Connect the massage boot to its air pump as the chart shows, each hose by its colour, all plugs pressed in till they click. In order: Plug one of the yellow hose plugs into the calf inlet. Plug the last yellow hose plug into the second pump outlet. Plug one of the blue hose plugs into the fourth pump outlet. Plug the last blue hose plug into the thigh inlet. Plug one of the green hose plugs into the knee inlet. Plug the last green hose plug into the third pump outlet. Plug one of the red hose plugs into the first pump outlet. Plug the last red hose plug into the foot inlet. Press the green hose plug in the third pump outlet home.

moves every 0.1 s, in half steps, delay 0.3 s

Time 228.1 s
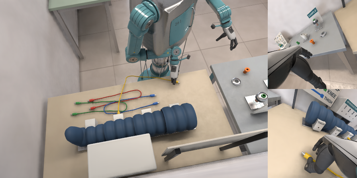C563 R560775403521597492465500406016t517525606i517568608m506544574e486723426 L647749459500600500430500571096t515512623i521394624m504394625e617707548

R501516498
R500520497500498500500
R498522499
R497522500
R500518500
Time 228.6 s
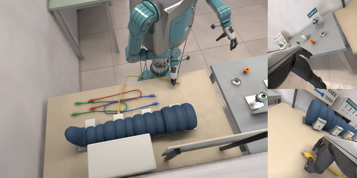C563 R560778403521597492465500406016t517525606i517568608m506544574e486723426 L647749459500600500430500571096t515512623i521394624m504394625e617707548

R500514500
R502508501
R500504500
hold
Rt500502500i500497500
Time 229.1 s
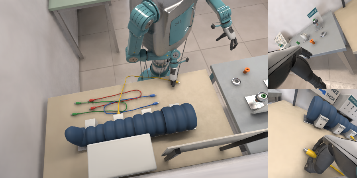C563 R560783403521597492466500406016t517525606i517568608m506544574e486723426 L647749459500600500430500571096t515512623i521394624m504394625e617707548

Rt500505500i500495500
hold
Ri500495500
Ri500495500
Rt500502500i500495500
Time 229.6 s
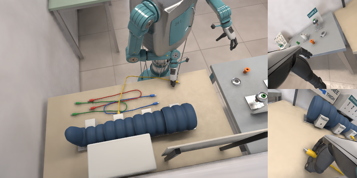C563 R560783403521597492466500406011t517528606i517565608m506544574e486723426 L647749459500600500430500571096t515512623i521394624m504394625e617707548

Ri501495500
Rt500500499i500499499
Rt501503498i501496497m500500498
Rt501506497i501494496m500500497
Rt501507497i502493496m500500497
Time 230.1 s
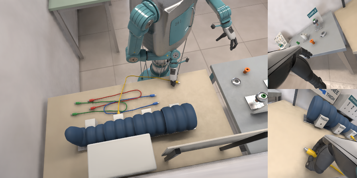C563 R559783402521597492466500406006t517530606i518560608m506544574e486723426 L647749459500600500430500571096t515512623i521394624m504394625e617707548

Rt500506498i501493498m500500497
Rt500503500i501495499m500500497
Rt500502500i500496499m500500497
Rm500500497
Rm500500497
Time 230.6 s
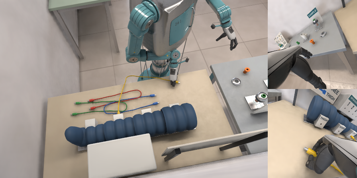C563 R559783403521597492466500406004t518532606i519560608m506544570e486723426 L647749459500600500430500571096t515512623i521394624m504394625e617707548

Rm500500497
hold
Rm500501498
hold
hold
R501494498
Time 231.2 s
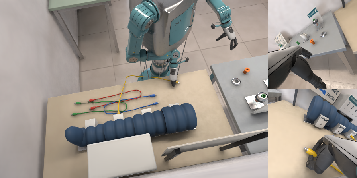C563 R560783403521597492466500406005t518532606i518560608m506544565e486723426 L647749459500600500430500571096t515512623i521394624m504394625e617707548

R501486496
R497474493501502498500
R495462489501504498500e493498490
R493452483502506501500
R492446477502508501500
R490446473503510500500
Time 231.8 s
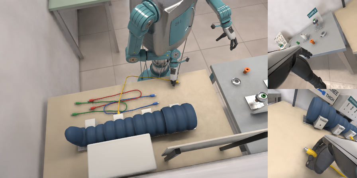C563 R559780402522597492466500406005t518532607i518560608m506545564e485723426 L647749459500600500430500571096t515512623i521394624m504394625e617707548

R484448471503510500500t500503498i501495498
R479454468503512500500t500502498e491496509
R475460465504514498500
R470468466504514498500e484496491
R462472463501514498500
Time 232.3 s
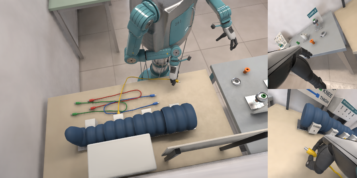C563 R556766396522597493459503409005t518532607i518560608m506545564e484723423 L647749459500600500430500571096t515512623i521394624m504394625e617707548

R458476463501514498500
R455478466504514498500
R455480466504514498500
R452482464504514498500e470488486
R451482465504514498500
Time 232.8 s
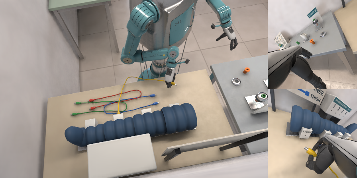C563 R547757386523597493448506415005t518532606i518560608m506545564e479721423 L647749459500600500430500571096t515512623i521394624m504394625e617707548

R451480465504514498500
R451480465503516500500
R451480465501516498500e471484492
R450482467502514497500
R449482469504514498500
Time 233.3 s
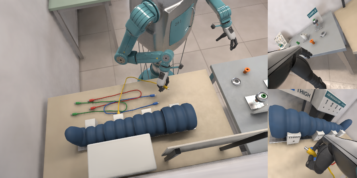C563 R535752377525597494437511423005t518532606i518560608m506545564e470718421 L647749459500600500430500571096t515512623i521394624m504394625e617707548

R448484470504516498500
R446484472502518497500
R446484472502518497500
R446482472502518497500e476484503
R445482474502518497500
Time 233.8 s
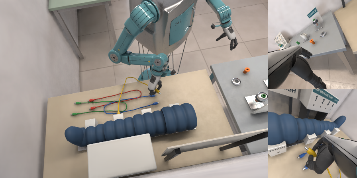C563 R521747369526596494427515433005t518532606i518560608m506545564e463714420 L647749459500600500430500571096t515512623i521394624m504394625e617707548

R445482474502518497500
R444482475502518497500
R444482475502518497500
R445482474502518497500e486490502
R445482474502518497500
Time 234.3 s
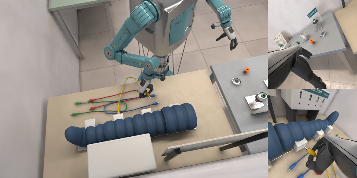C563 R507743362529595491418520446005t518532606i518560608m506545564e457710423 L647749459500600500430500571096t515512623i521394624m504394625e617707548

R447482475502518497500
R450482474502518497500
R449484471502516497500
R448486466502516497500e493494485
R452488461501514496500
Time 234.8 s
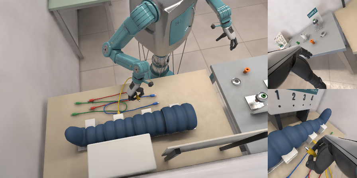C563 R492738355531594489411525461005t518532606i518560608m506545564e455708424 L647749459500600500430500571096t515512623i521394624m504394625e617707548

R458488456501514496500
R465490453502512497500
R470492449502512497500
R474494447501510496500e500494456
R478494445500508497500
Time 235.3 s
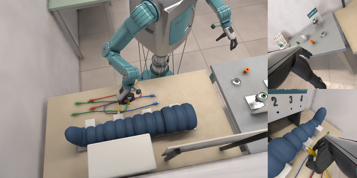C563 R480734347533593486408529473005t518532606i518560608m506545564e454707419 L647749459500600500430500571096t515512623i521394624m504394625e617707548

R483496444500508497500t499502499i501494497
R492498443500506497500m500500499
R503502443501504498500t499503498i501493496
R512502442t500504498
R517500441498502499500t500505498i501492496
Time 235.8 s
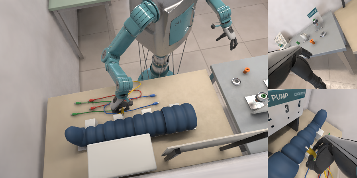C563 R472732331536592484407533483005t518532606i518560608m506545564e455706407 L647749459500600500430500571096t515512623i521394624m504394625e617707548

R520500441t501506497i502491496e514484449
R518502447
R514502456
R510502468
R505500479
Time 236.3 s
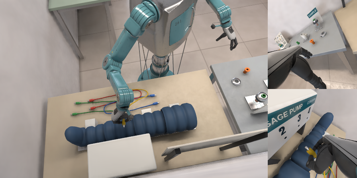C563 R475733315537592484407534485005t517532606i518560608m506545563e458703393 L647749459500600500430500571096t515512623i521394624m504394625e617707548

R503500490
hold
hold
hold
hold
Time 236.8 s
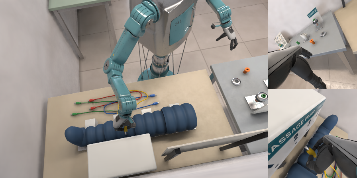C563 R477733308537592483407534485005t518533606i519560608m506545563e461701386 L647749459500600500430500571096t515512623i521394624m504394625e617707548

hold
R500500497
R500500497502498501500
R501500496504496501500
R502500494504494501500
R501500491504492501500
R500500490506490502500
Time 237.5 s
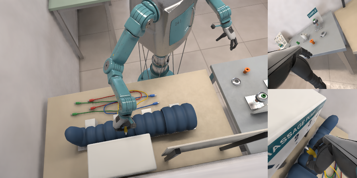C563 R477733307536592484407534485005t518533606i519560608m506545563e461700386 L647749459500600500430500571096t515512623i521394624m504394625e617707548

R500500490506492502500
R503500490506492502500
R504500491504492501500
R503500492503492502500
R501502496
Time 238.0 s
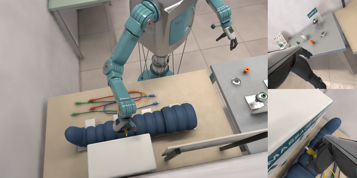C563 R477733305536593491408534480005t518533606i519560608m506545563e461698383 L647749459500600500430500571096t515512623i521394624m504394625e617707548

R500500497502498501500
hold
hold
hold
hold
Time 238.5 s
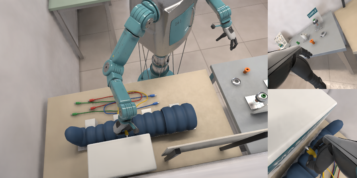C563 R478734304535593496409533476005t518533606i519560608m506545563e462696380 L647749459500600500430500571096t515512623i521394624m504394625e617707548

hold
R500500497
R502500494
R502498494
R500500493
R500500493
R500500493
R501500491
R501500491
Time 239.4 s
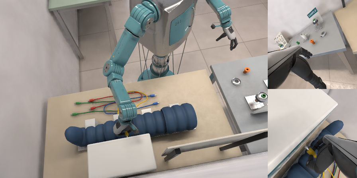C563 R478734303535593496409533476005t518533606i519560608m506545563e462696379 L647749459500600500430500571096t515512623i521394624m504394625e617707548

R500500493
R501502496
R501502496
hold
R501500496
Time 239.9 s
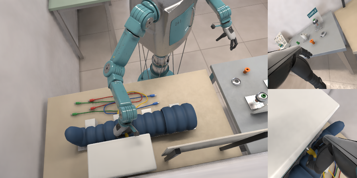C563 R478734301535593496409533476005t518533606i519560608m506545563e463695377 L647749459500600500430500571096t515512623i521394624m504394625e617707548

hold
R501498496
hold
R501498496
R502498494
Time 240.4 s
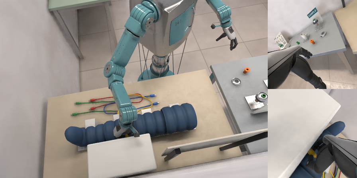C563 R478734300535593496409533476005t518533606i519560608m506545563e464695377 L647749459500600500430500571096t515512623i521394624m504394625e617707548

hold
R500500500
hold
hold
hold
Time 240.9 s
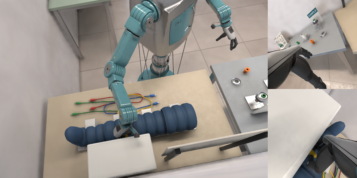C563 R478734299535593496409533477005t517533606i519560608m506545563e464694376 L647749459500600500430500571096t515512623i521394624m504394625e617707548

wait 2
R501498498
hold
R502500497498500499500
R502498494497500498500
R502498494494502498500
